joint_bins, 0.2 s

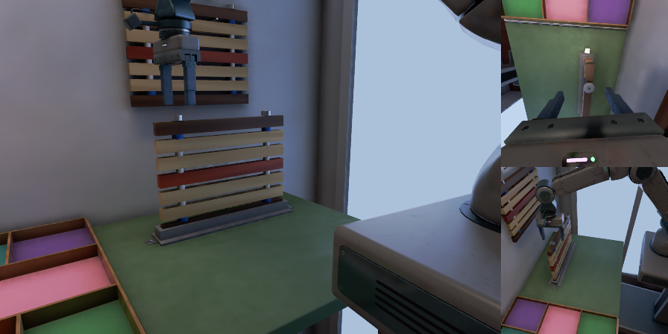R joints -27 38 -2 71 2 71 100, 604 268 308, 0 0 -100, 97 26 0, 80. Torso joints 580. Base. Camera -103 461 315, 87 -45 -21, -46 -89 -1

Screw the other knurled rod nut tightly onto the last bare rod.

123 107 128 157 128 121 132 185 128 128 128 128
